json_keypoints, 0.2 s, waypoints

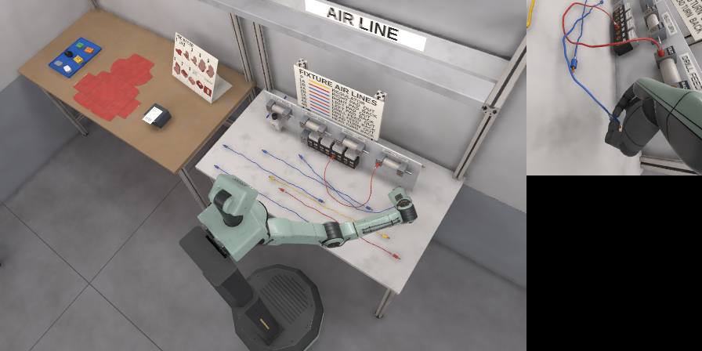R 755 -242 70, 40 -15 -90, 37 93 1, 1, tips 22 41 129, 24 68 131, 8 54 76, -13 51 68. Base. Camera -129 -599 1925, 24 46 -86, 73 -67 -15
{"arm": {"points": [706.8, -223.4, 178.4, 750.6, -251.6, 69.8, 758.5, -231.9, 70.0], "thumb": [22.2, 40.9, 129.0], "index": [24.4, 68.3, 130.9], "middle": [8.3, 54.2, 75.9], "ring": [-13.5, 51.4, 67.6]}, "base": [0.0, 0.0, 0.000]}

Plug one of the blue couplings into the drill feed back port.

{"arm": {"points": [687.5, -217.3, 226.4, 734.7, -237.6, 117.6, 739.1, -218.1, 117.6], "thumb": [24.4, 54.6, 122.5], "index": [26.7, 55.8, 123.3], "middle": [8.3, 53.9, 76.1], "ring": [-13.5, 51.2, 67.9]}, "base": [0.0, 0.0, 0.001]}
